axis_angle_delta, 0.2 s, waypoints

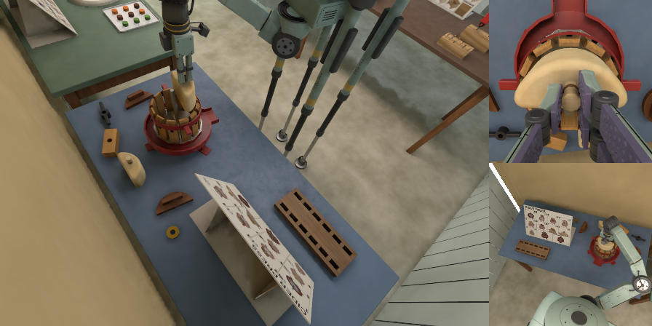R 675 69 302, 0 0 -100, -1 100 0, 14. Base. Camera 857 666 840, -33 -39 -86, -87 48 12

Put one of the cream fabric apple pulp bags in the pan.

position: 0.4 -0.2 -0.9; rotation: 0.01 -0.54 -0.84 0.1; gripper: 0.0
base: 0.0 0.0 0.0
